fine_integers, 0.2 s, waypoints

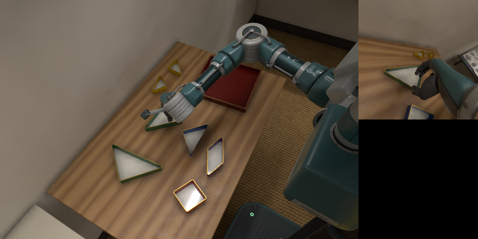R 569 -36 93, 7 -7 -100, 75 -65 10, 33, tips 16 24 123, 23 72 125, 6 73 124, -10 40 65, -21 39 59. Camera 167 436 908, 35 -47 -81, -83 -56 -3
56902,-3572,9318,27730,12677,586,3332,1577,2427,12329,2324,7181,12500,590,7336,12447,-986,4043,6485,-2103,3924,5851

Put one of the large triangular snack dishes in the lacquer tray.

56929,-3659,8160,27623,12622,699,3023,1477,2227,12429,2324,7081,12500,590,7336,12547,-986,4043,6585,-2103,3924,5951
